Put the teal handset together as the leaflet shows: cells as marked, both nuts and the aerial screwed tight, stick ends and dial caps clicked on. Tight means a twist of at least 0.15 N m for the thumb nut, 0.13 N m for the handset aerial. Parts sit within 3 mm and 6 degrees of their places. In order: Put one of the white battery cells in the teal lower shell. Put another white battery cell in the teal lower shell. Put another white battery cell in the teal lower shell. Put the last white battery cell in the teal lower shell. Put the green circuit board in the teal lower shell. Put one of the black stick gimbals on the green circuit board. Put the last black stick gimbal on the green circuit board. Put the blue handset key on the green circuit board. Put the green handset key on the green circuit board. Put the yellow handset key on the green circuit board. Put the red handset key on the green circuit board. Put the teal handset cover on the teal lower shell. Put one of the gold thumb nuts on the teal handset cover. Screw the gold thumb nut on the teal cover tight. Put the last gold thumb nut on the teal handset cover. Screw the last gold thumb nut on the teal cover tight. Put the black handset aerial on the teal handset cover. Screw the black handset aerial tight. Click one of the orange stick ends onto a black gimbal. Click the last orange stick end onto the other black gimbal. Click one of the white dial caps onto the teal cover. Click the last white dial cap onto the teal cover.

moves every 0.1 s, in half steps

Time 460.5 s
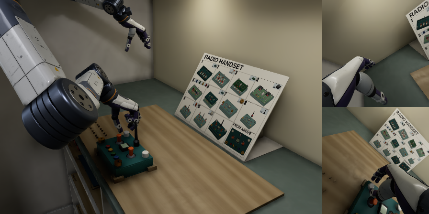C524 R470608452500600500582500557024t515527625i524566626m506566625r490541565l478540558e456551355 L474562566500600500417500444096t515512623i521394624m504394625r487394622l472396602e375494572

hold
R500500500r500499501l500500501
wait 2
Rt500506500i500494500m500495500l501499500
hold
R499500498t500506500i500493500m500495500
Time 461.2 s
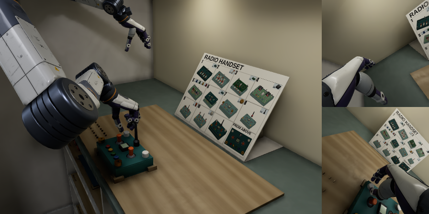C524 R470608452500600500582500557016t515532625i524562626m506563625r490540566l479539559e457551355 L474562566500600500417500444096t515512623i521394624m504394625r487394622l472396602e375494572

Rt500505500i500493500m500495500
Rt500505500i500494500m500495500
Rt500505500i499493500m500495500
R500502500t500506500i499494500m500495500
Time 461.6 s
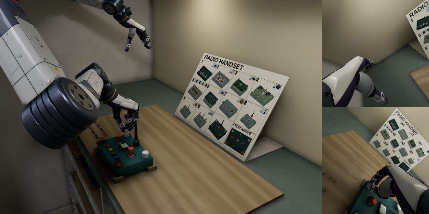C524 R470608452500600500582500557005t515537625i524555626m506558625r490540566l479539559e457551354 L474562566500600500417500444096t515512623i521394624m504394625r487394622l472396602e375494572

Rt500506500m500495500
R500504500t500502500m500499500
R500504500t500507498i500497499m500498499r500500499
R500506500t500505498i500499499r500501498l500501499
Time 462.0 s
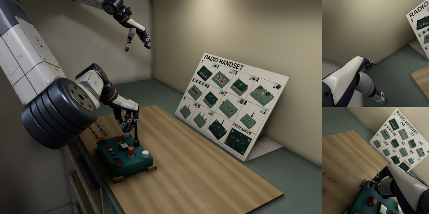C524 R470608452500600500582500557000t515541625i523550626m506553625r490540566l479539559e456551354 L474562566500600500417500444096t515512623i521394624m504394625r487394622l472396602e375494572

R500506500t501505498i500499499l500501498
R500508500r500500498
R500510500r500500497l500500498
R500512500t501507498i500499499m500498499
